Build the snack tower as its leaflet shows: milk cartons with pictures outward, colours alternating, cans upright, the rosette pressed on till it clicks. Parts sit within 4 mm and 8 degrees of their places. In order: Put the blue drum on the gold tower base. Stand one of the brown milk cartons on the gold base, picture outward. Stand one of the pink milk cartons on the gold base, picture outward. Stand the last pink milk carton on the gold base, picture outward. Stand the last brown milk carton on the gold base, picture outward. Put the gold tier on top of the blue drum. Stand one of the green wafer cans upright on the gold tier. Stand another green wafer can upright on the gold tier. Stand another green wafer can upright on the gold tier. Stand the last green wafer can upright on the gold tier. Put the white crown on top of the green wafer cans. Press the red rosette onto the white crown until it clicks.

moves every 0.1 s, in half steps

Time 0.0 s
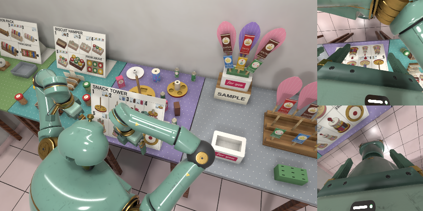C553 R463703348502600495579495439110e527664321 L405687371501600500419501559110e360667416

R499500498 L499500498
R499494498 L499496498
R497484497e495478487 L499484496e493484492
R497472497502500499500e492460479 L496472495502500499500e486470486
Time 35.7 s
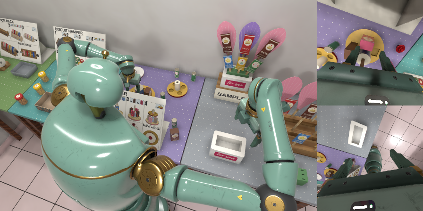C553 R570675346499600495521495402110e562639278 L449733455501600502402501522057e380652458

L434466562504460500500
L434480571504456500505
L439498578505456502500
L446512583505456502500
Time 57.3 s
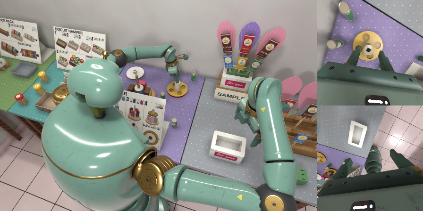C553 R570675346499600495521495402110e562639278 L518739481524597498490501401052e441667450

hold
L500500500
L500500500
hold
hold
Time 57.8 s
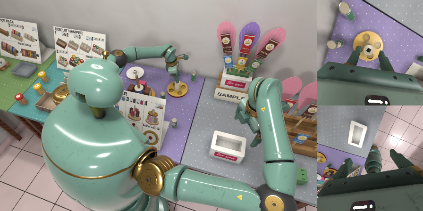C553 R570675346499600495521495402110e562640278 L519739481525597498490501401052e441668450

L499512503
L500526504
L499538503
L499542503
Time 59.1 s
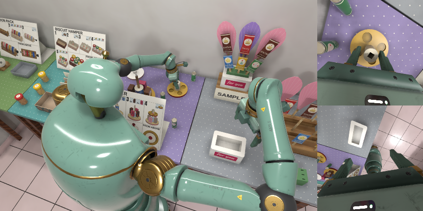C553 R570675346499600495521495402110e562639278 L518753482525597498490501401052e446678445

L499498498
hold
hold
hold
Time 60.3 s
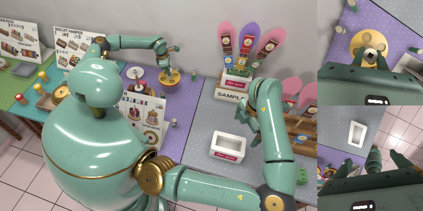C553 R570675346499600495521495402110e562640278 L504720478525597501496502400035e423653458

L423420479498492501500e414440510
L419426479498492501500e413444504
L417426475498492501500
L416430473498494501500
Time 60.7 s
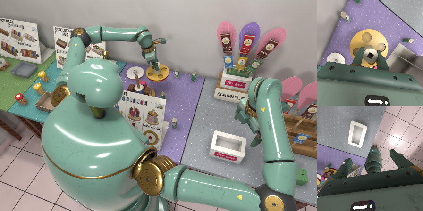C553 R570675346499600495521495402110e562640278 L489705474525597502502502400035e403642459

L415430474498494501500
L411434476497494504500
L409448477499496503500
L412468478498496501500
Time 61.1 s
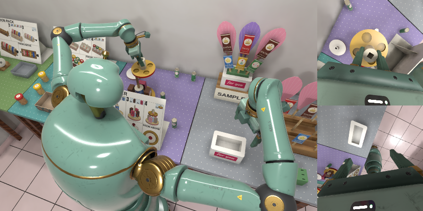C553 R570675346499600495521495402110e562640278 L467691468525597503506502400035e383637455

L430498487
L453522498
L476526500
L491518500
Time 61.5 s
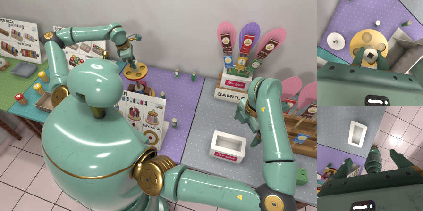C553 R570675346499600495521495402110e562640278 L459694467525597502507500400035e372641453

L498508501
L498502501
hold
hold
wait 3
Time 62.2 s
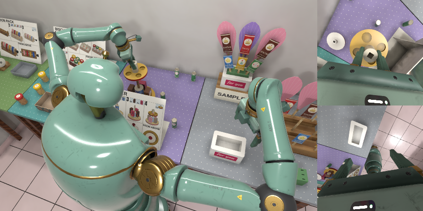C553 R570675346499600495521495402110e562640278 L458695467525597502507501400035e372642453

L500508500501500502500
L500518500
L500522500
L497520499
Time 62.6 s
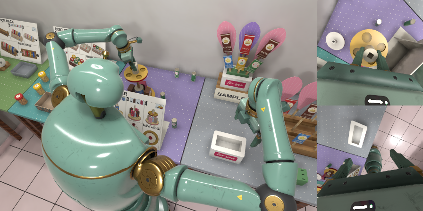C553 R570675346499600495521495402110e562640278 L459699467524597502507501400035e372643454

L499520498
L501522497
L501530497
L499542498
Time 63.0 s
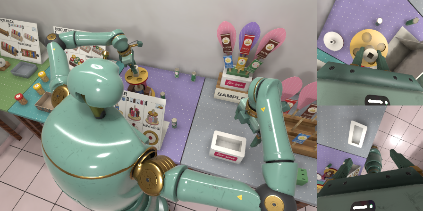C553 R570675346499600495521495402110e562640278 L459705467524597503507501400035e372645454

L498562501e507516506
L498578501e508520507
L498574501
L497562499
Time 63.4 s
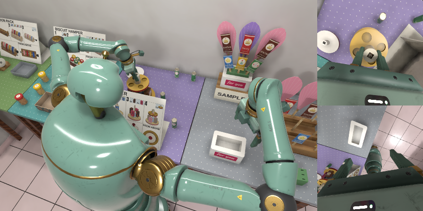C553 R570675346499600495521495402110e562639278 L458720467524597502507501400035e374649456

L497544499
L498528501
L498512501
hold
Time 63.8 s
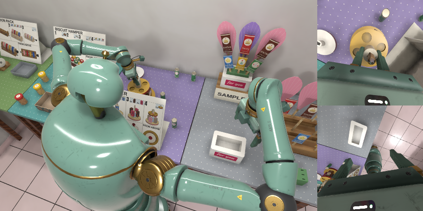C553 R570675346499600495521495402110e562639278 L458727467524597502507501400035e375652456

L499500498
hold
L497500499500500500514
L498500501500500500510
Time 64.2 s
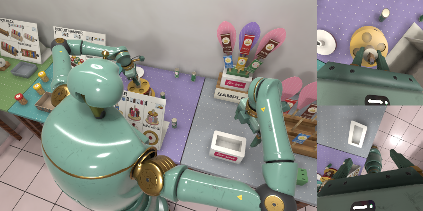C553 R570675346499600495521495402110e562639278 L458727467524597503507501400035e375652456

hold
hold
hold
L499498498
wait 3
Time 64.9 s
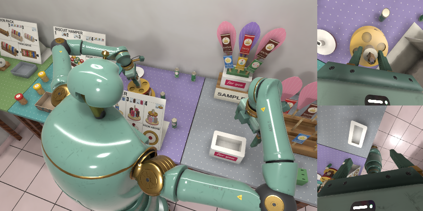C553 R570675346499600495521495402110e562639278 L458727467524597503507501400045e375652456

L500482500
L498464501
L498452501
L500450500
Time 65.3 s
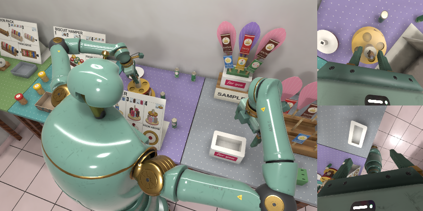C553 R570675346499600495521495402110e562639278 L458721467524597503507501400045e373650456

L502456499
L501468497
L501482497
hold
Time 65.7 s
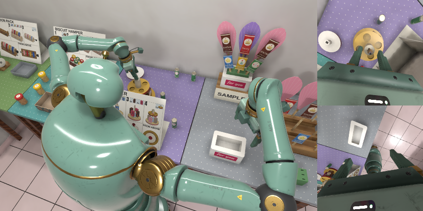C553 R570675346499600495521495402110e562639278 L458714467524597503507501400045e373648455

hold
hold
B501498495
B504494482
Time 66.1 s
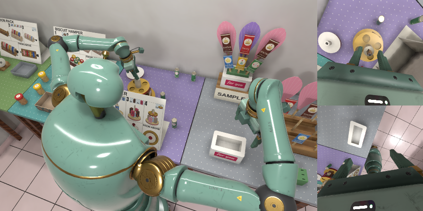C553 R570675345499600494521495402110e563639278 L459714467524597502506501400045e374648455

B507488466
B509483452
B511480443
B511479441
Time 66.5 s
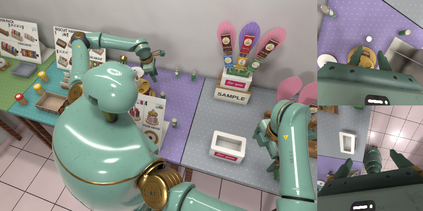C553 R579675324498600495507495400110e562639259 L486714460524597499492501400045e399648461

B510481447
B508485459
B505491476
L494500502
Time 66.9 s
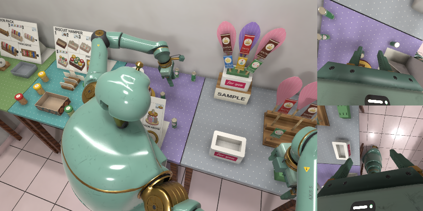C553 R585675304497600495494495400110e559640241 L510714450524597496480501402045e423648462

hold
hold
hold
hold
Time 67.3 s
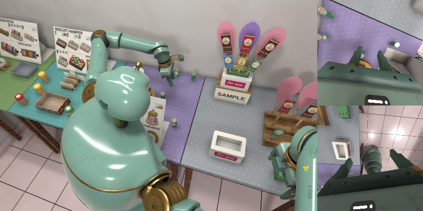C553 R585675304497600495494495400110e559639241 L509714451524597496480501402045e424648462

hold
hold
E506501
E528505
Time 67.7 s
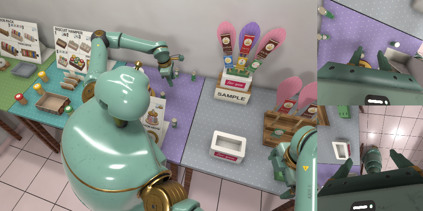C553 R584675304498600495494495400110e559639241 L509714451524597496480501402045e423648462

E560510
E593515
E617519
E626520
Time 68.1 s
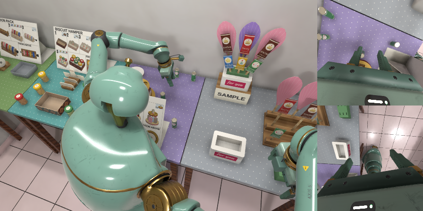C553 R584675304498600495494495400110e559639241 L509714451524597496480501402045e423648462

E619519
E596516
E562510
hold
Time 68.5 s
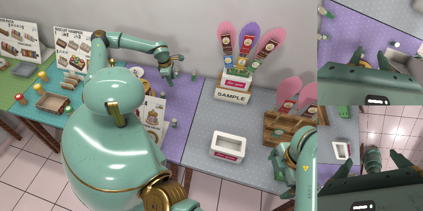C553 R584675304498600495494495400110e559639241 L509714451524597496480501402045e423648462

hold
hold
hold
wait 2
L512508518500498498500
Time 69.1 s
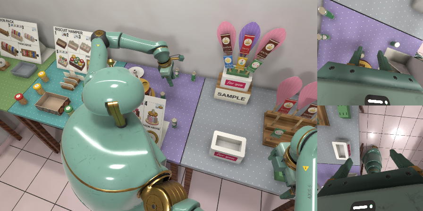C553 R584675304498600495494495400110e559639241 L509714451524597496480501402045e423648462

L527518540499494496504
L543526558499488492500
L553534571499484490500
L556538580500482488500
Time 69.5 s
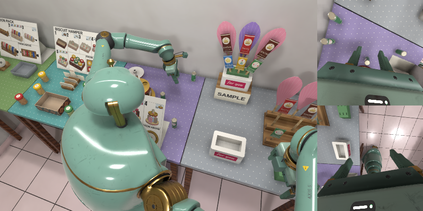C553 R584675304498600495494495400110e559639241 L518720463529596497488501401049e430651463

L560538584500480484500
L560538584500480484500
L560536584500480484503
L560536582502480484500
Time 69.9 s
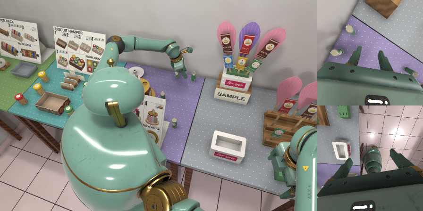C553 R584675304498600495494495400110e559639241 L531728482539592501503500400052e441658463

L558536580504480484495
L553534573504484486500
L544530564503488490500
L534524551503490494500
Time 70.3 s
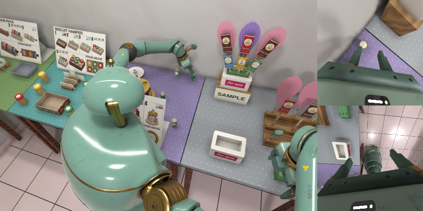C553 R584675304498600495494495400110e559639241 L543736498547588507514500401047e455668460

L524516533502494496500
L512508518
hold
hold
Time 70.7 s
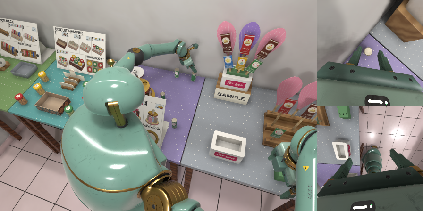C553 R585675304498600495494495400110e559639241 L546738503548588509517501401047e461671457

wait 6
L500500498
hold
L500498498
hold
hold
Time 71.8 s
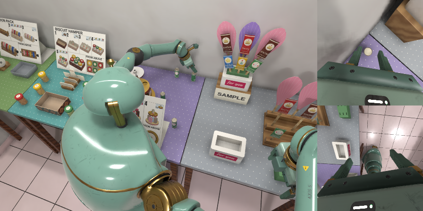C553 R584675304498600495494495400110e559639241 L546738502548587509517501401047e461671457

L502512500
L506524501
L506532503
L503536504
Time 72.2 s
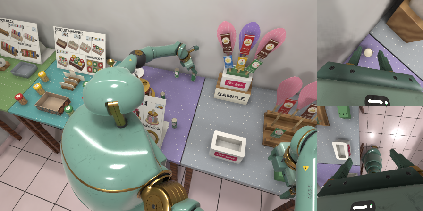C553 R585675304498600495494495400110e559639241 L547743503548588509517501401047e464675455

L502536502500500498500
L502534500
L502530500
L502526500
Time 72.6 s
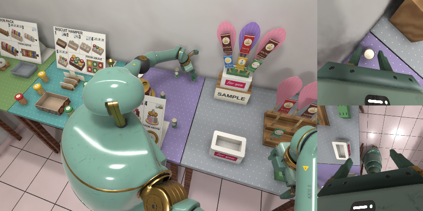C553 R584675304498600495494495400110e559639241 L548751503548587509517501401047e469681451

L500518500
L498512500
L498506500
hold
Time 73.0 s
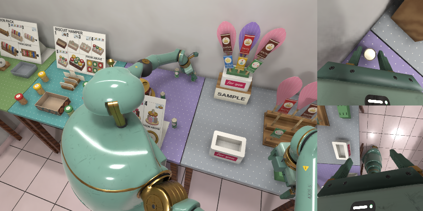C553 R584675304498600495494495400110e559639241 L548754503548587509517501401047e472683449

hold
L500498500500500500473
hold
hold
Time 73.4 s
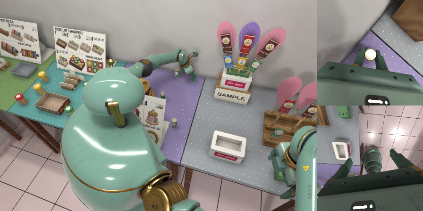C553 R584675304498600495494495400110e559639241 L548754503548587509517501401030e472683448

hold
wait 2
L493478495
L481456488
L456448478
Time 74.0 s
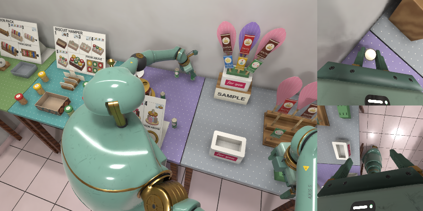C553 R585675304497600495494495400110e559639241 L545748501548587510517501401030e464678454

L438448468e395434551
L420450464498510500500e390440538
L406452464498520502500
L399454469498528502500
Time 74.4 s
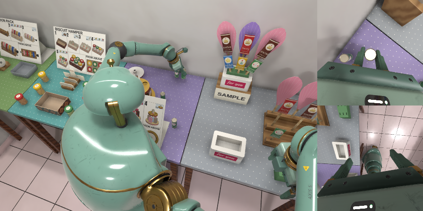C553 R584675304497600495494495400110e559639241 L528737494549587505508502400030e439666463

L399460471498534502500
L398462475496538499500
L398464477498538500500
L398466477498540500500
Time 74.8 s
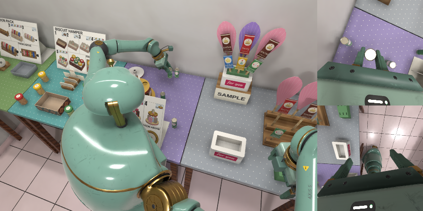C553 R584675304497600495494495400110e559639241 L508730489549587493484502401030e417663462

L398470477498542502500
L398474479498542502500
L396474479498542500500
L392476478498540500500
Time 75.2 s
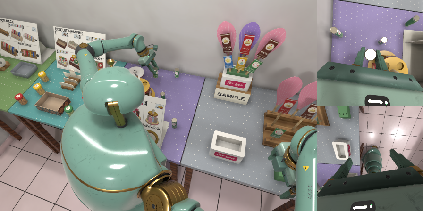C553 R584675304497600495494495400110e559639241 L483723483544587476451501413030e400662457

L390478480500538502500
L394480478500534502500
L401484473498530502500
L417494469498524500500e454510466
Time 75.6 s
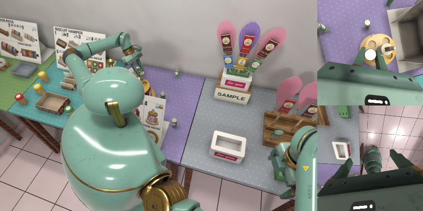C553 R584675304497600495494495400110e559639241 L460720477537587467432501427030e386663450

L438502468498516500500e459512471
L465508477500510502500e476506483
L487512490e492500497
L498510498e500500502
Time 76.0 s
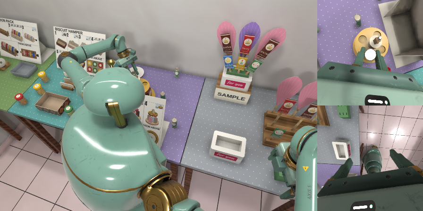C553 R584675304498600495494495400110e559640241 L454722473534587465427501431030e381664446

Le500500500
hold
hold
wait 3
L498500502
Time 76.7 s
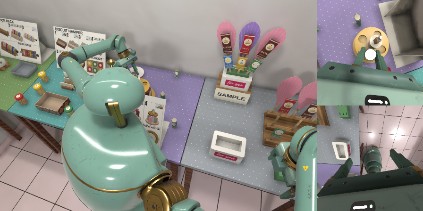C553 R584675304498600495494495400110e559640241 L454722473534587465427501431030e381664446

L498504504
L499508504
L500508502
L500508498
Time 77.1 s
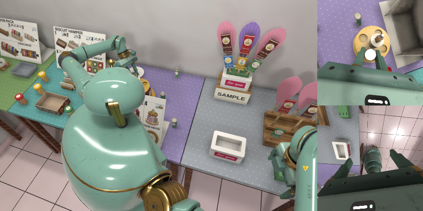C553 R584675304498600495494495400110e559640241 L454724474534587465427501431030e381664446

L500508498
L498508498
L498508500
L500510500
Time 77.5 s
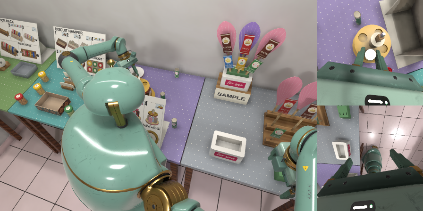C553 R584675304498600495494495400110e559640241 L454726474534587465427501431030e382664446

L502510498
L500506498
hold
L498502500
